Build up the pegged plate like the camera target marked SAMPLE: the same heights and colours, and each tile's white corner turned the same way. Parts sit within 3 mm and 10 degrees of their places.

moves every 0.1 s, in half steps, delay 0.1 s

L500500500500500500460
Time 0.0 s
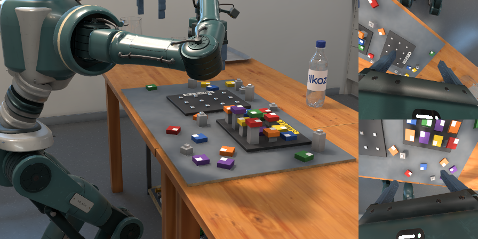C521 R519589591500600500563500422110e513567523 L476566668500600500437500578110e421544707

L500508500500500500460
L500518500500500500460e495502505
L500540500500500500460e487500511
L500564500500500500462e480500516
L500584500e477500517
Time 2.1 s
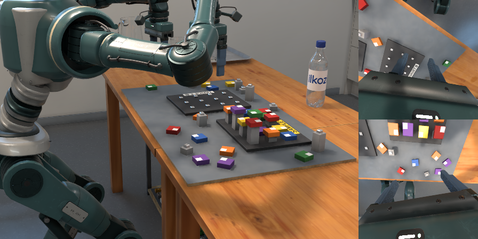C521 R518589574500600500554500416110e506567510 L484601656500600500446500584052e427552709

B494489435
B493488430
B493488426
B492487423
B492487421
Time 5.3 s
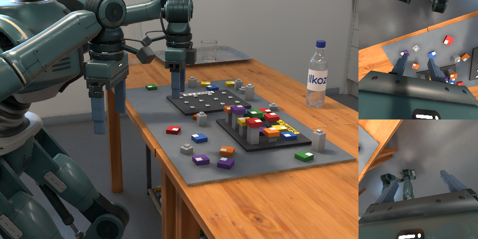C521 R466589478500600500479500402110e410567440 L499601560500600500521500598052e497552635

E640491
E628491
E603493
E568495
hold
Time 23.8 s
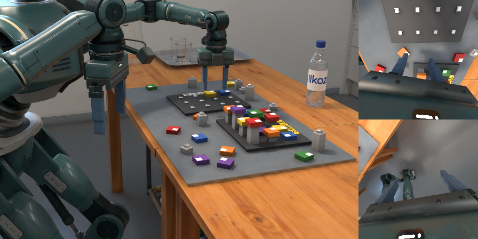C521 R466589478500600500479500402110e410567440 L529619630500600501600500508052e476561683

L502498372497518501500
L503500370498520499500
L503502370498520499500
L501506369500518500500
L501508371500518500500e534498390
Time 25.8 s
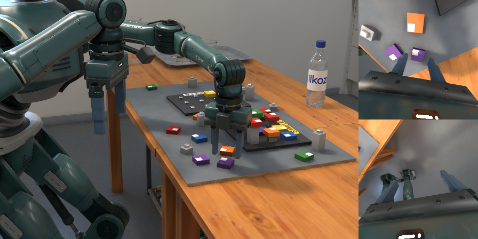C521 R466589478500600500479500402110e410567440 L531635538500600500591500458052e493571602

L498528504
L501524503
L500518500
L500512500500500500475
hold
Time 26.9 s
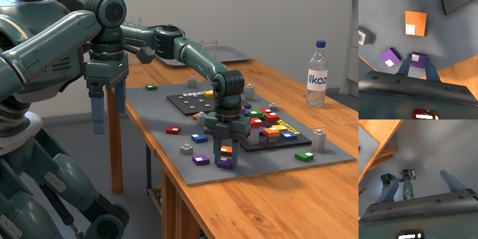C521 R466589478500600500479500402110e410567440 L530641538500600500591500458035e493574602

L501472503
L501448513500502500500
L501432531500506500500
L503430563500512500500
L503440591499518502500
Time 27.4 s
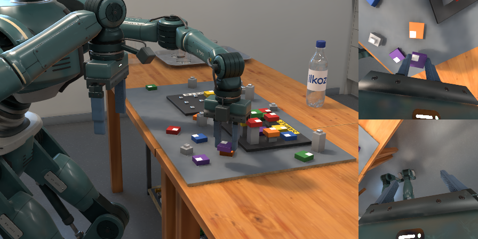C521 R466589478500600500479500402110e410567440 L531629543501600500589499455035e495568607

L501452610499520502500
L501462616502522501500
L502472619502522501500
L501480621501520503500
L502486623501520503500
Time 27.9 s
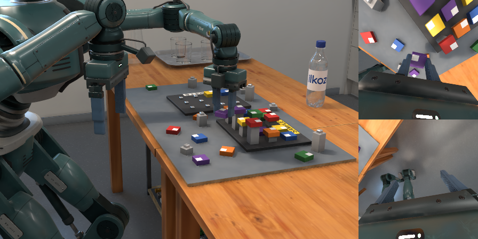C521 R466589478500600500479500402110e410567440 L531618573501600500579499439035e497561637

L505490622502520501500
L503494620500520500500
L503496620500520500500
L503498622502520501500e454494584
L503502622502520501500
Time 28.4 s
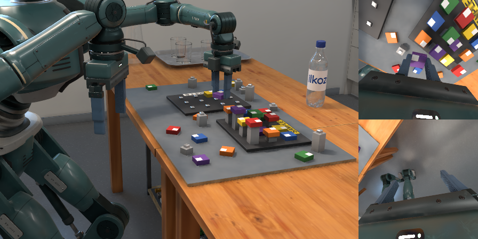C521 R466589478500600500479500402110e410567440 L532616607501600500566499425035e489561665

L501508621500520500500
L499512620500520500500
L502514619502520501500
L505518616502520501500
L504528614500522500500
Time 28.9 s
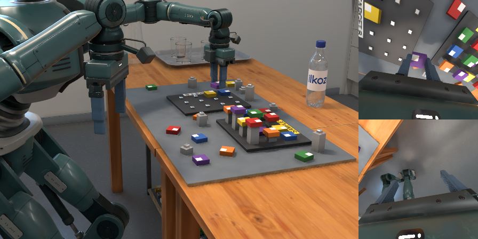C521 R466589478500600500479500402110e410567440 L532618639500600500551500414035e474562685

L503536611500522500500
L500548592500520500500
L499556565500516500500
L500548535503510499500
L501534513
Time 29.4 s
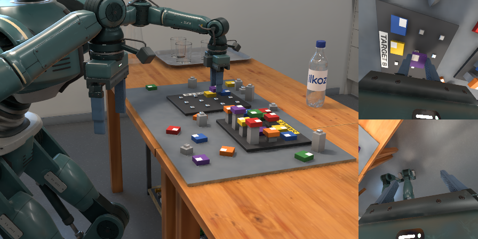C521 R466589478500600500479500402110e410567440 L532630664500600500535500406035e464566693

L500516500
hold
hold
hold
L502504501
L504508502500502500500
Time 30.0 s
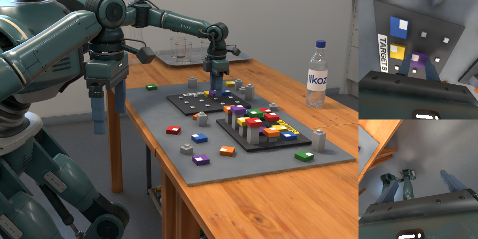C521 R466589478500600500479500402110e410567440 L532633664500600500534500406035e464567693

L504516502
L502522501
L500520500
L500514500
hold
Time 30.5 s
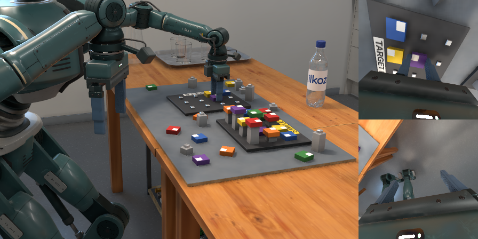C521 R466589478500600500479500402110e410567440 L533638664500600500533500406035e465568692

hold
L500502500
hold
L500502500500500500514
L500502500500500500508
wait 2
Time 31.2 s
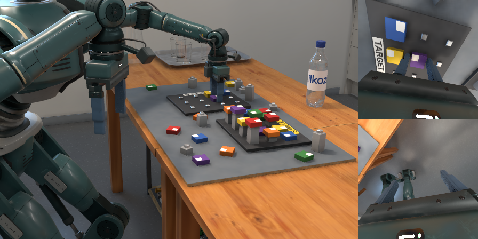C521 R466589478500600500479500402110e410567440 L533639664500600500533500406043e465569692

L500492500e499488502
L500480500e500490500
L490462507e484492511
L468448523e462488527
L443448545500498500509
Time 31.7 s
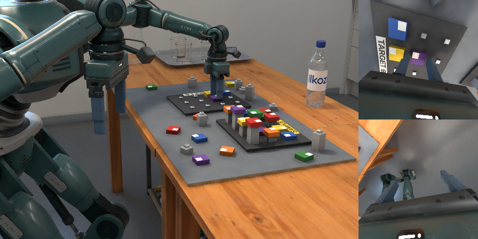C521 R466589478500600500479500402110e410567440 L532634665500600500533500406043e464567693

L416462561
L402478572499498502500
L398488577499496502500
L395498578
L396502576500498500500e378510513
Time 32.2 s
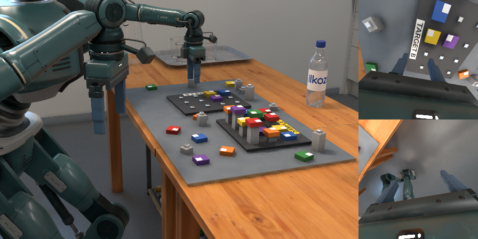C521 R466589478500600500479500402110e410567440 L510625681500600500535500406052e438566704

L396508576e384512505
L398516577499498502500e385506497
L406524572e397502489
L418530562500498500500e419502486
L439532543500498500500e447502487
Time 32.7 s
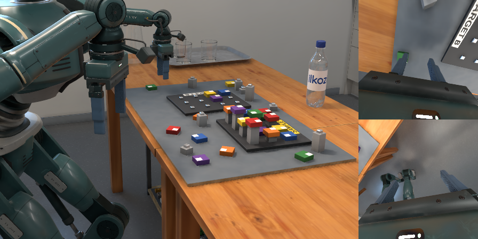C521 R466589478500600500479500402110e410567440 L482628702500600500537500407052e407568705

L465532524
L487522510
L496510505
hold
L500500500
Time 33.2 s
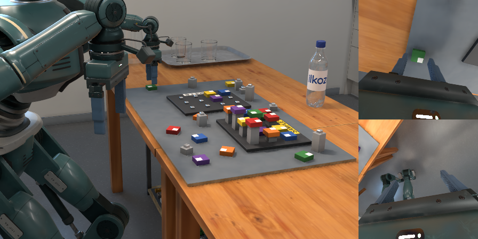C521 R466589478500600500479500402110e410566440 L473635708500600500537500407052e399568703

hold
L501506498500498500500
L499518497500496500500
L498524499500496500500
L498524499
L500520500
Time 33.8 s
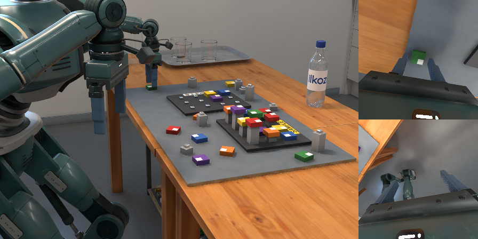C521 R466589478500600500479500402110e410566440 L473638708500600500539500408052e399568703

L500514500
L501508498
hold
hold
L500500500500500500475
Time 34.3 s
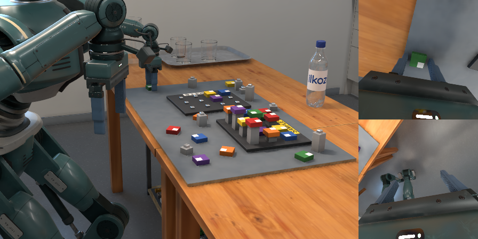C521 R466589478500600500479500402110e410566440 L473641708500600500540500408052e400568703

hold
hold
hold
hold
hold
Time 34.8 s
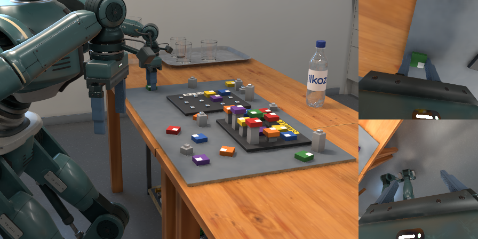C521 R466589478500600500479500402110e410566440 L473641708500600500540500408035e400568703

L500498500500500500492
L500488500
L502476496
L512458483e502502501
L524446467e514502504
L542448444500502500500e540500509
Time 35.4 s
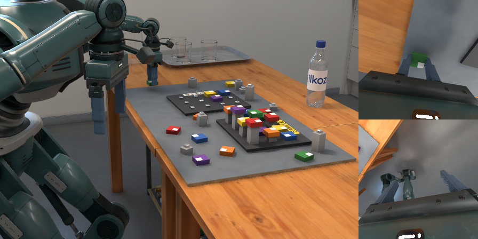C521 R466589478500600500479500402110e410567440 L475635705501600500540500408035e400567703

L556460424499504502500e562500512
L562476414499506502500e573500513
L563488412e584496509
L561498411500504500500e586496503
L561506413e588496500
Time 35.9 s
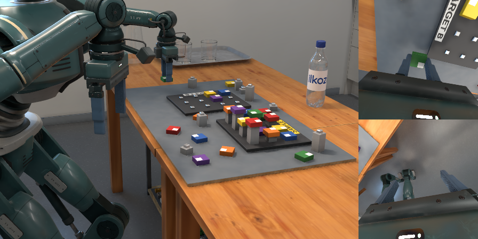C521 R466589478500600500479500402110e410567440 L490627684500600500537500407035e416567706

L554518423499504497500
L545528439498504499500
L528530462
L512526483
hold
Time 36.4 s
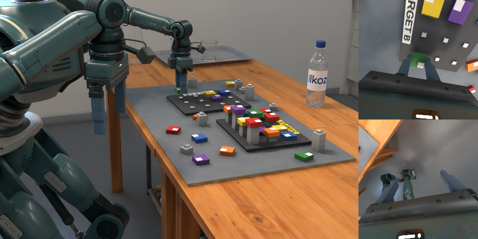C521 R466589478500600500479500402110e410567440 L502633668500600500534500406035e436566705

L500504500
hold
hold
L500502500500502500500
L499508502
L499516502
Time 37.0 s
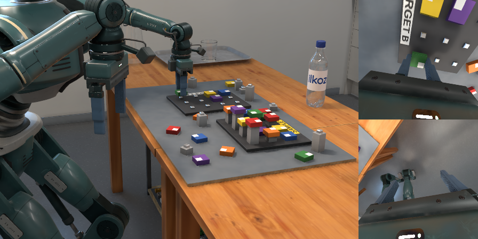C521 R466589478500600500479500402110e410567440 L502634668500600499533499406035e437566704

L499522502
L500520500
L500514500
hold
L500504500
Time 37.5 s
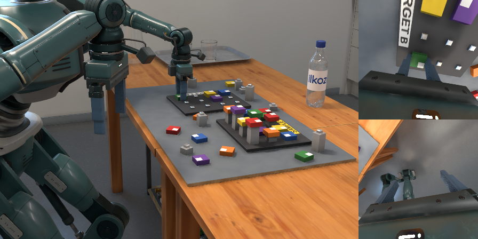C521 R466589478500600500479500402110e410567440 L502638668500600500533500406035e438567704

hold
hold
L500500500500500500500
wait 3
L500500500500500500514
L500500500500500500508
hold
hold
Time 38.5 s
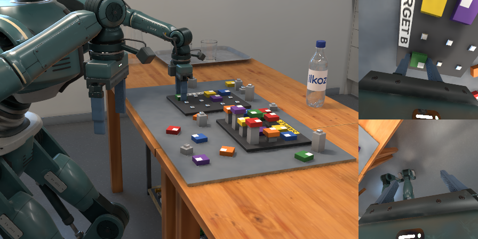C521 R466589478500600500479500402110e410567440 L502638668500600500533500406043e438567704

L500496500
L500486500
L505468498500502500500
L520444494501504498500
L544436489502506495500
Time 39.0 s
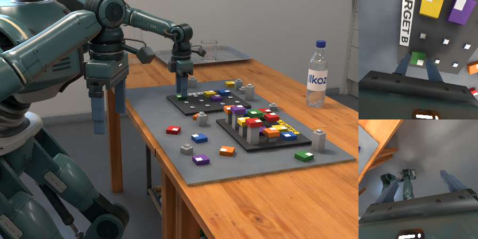C521 R466589478500600500479500402110e410567440 L503633668501600500532500405043e437566704

L580450479503510488500
L607470471504514486500
L618482467505516485500
L618490467505516485500
Re501500498 L618496465503514484500e582492453
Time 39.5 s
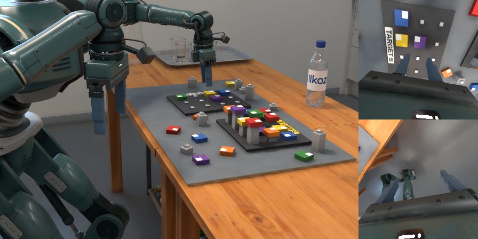C521 R466589478500600500479500402110e410567440 L528623661512599502521500402043e454566699

L618502465503514484500
L620504466503514484500
L619510468501516483500
L618516467502516481500
L612522469502514481500
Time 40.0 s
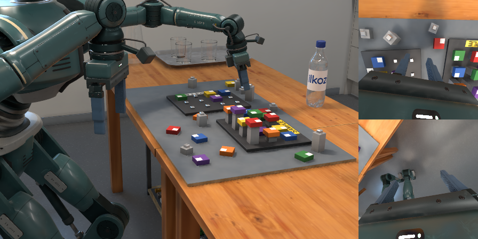C521 R466589478500600500479500402110e410567440 L560624652526597501507499400043e475565683

L600528472501514483500
L579530480500512485500
L547528488500508489500
L521524496501504494500
hold
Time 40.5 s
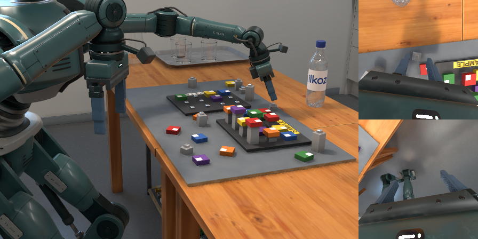C521 R466589478500600500479500402110e410567440 L580631646537593499497500400043e488571667

hold
hold
hold
L503520503
L502538505
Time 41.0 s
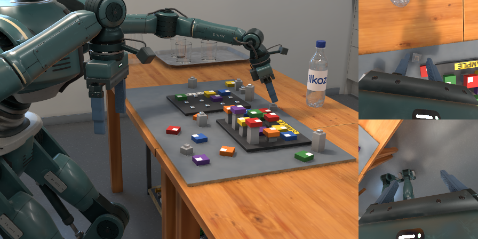C521 R466589478500600500479500402110e410567440 L581632646538593499497500400043e488572666

L500540504
L499528502
L500516500
L500512500500500500474
hold
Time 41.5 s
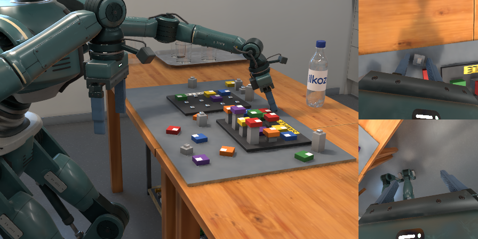C521 R466589478500600500479500402110e410567440 L581640647538593499497500400043e488575665

hold
hold
hold
hold
L500498500
L500488500
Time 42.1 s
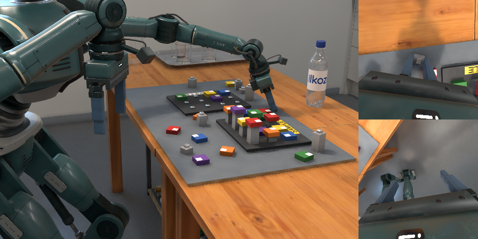C521 R466589478500600500479500402110e410567440 L581641647538593499497500400025e488576665

L497474501500498500500
L482456512500492500500
L459444528500486500500
L434448545500480500500e450460578
L416462555499476502500
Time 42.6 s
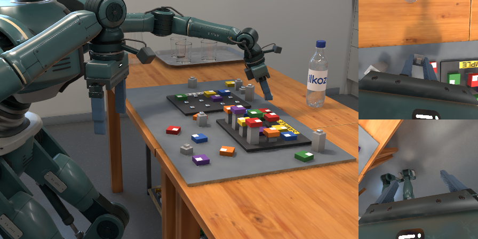C521 R466589478500600500479500402110e410567440 L575630651538592502504500400025e485571672

L405482561499474502500
L404498562499472502500
L413516558499474502500
L429526545499478502500
L455530528501484503500
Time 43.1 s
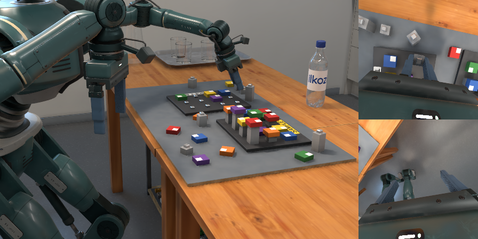C521 R466589478500600500479500402110e410567440 L551628666537592510528499404025e465567692

L478526514502492501500
L491518505
hold
hold
hold
L502502501500498500500
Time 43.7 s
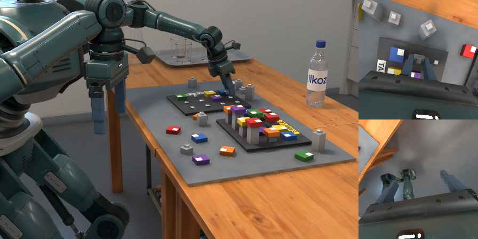C521 R466589478500600500479500402110e410567440 L546633669536593513533500406025e461568695

L500508500
L498516499
L500522500
L500520500
L500512500
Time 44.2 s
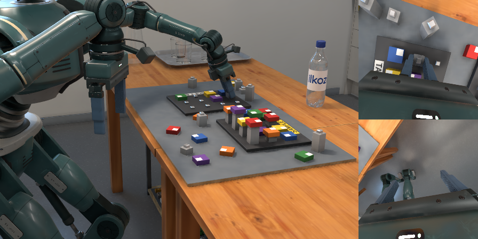C521 R466589478500600500479500402110e410567440 L546637669535593513534500406025e461569695

L501504498
hold
L500502500
hold
L500502500498500499515
L500502500500500500508
hold
